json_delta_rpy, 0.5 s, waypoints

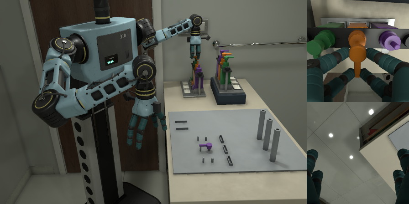R 470 -231 247, 0 0 -100, 0 100 0, 112, tips 19 -66 131, 19 66 131, -19 66 131, -19 -66 131. L 101 673 223, 0 0 -100, 62 -78 0, 19, tips 18 17 130, 19 -18 130, -19 -10 130, -19 9 130. Base. Camera 980 -804 720, -58 69 -43, 78 63 -4

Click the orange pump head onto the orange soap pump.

{"right": {"position": {"x": 0.0, "y": -0.2, "z": -0.1}, "rotation": {"roll": 0.1, "pitch": 0.0, "yaw": 0.0}}, "left": {"position": {"x": -0.9, "y": 0.4, "z": -6.6}, "rotation": {"roll": 0.1, "pitch": 0.0, "yaw": 0.0}, "grip": 0.04, "thumb": {"thumb_x": -0.2, "thumb_y": -18.4, "thumb_z": -7.3}, "index": {"index_x": 1.0, "index_y": 29.5, "index_z": -15.0}, "middle": {"middle_x": 0.0, "middle_y": 28.0, "middle_z": -17.3}, "ring": {"ring_x": 0.0, "ring_y": -27.7, "ring_z": -18.1}}}
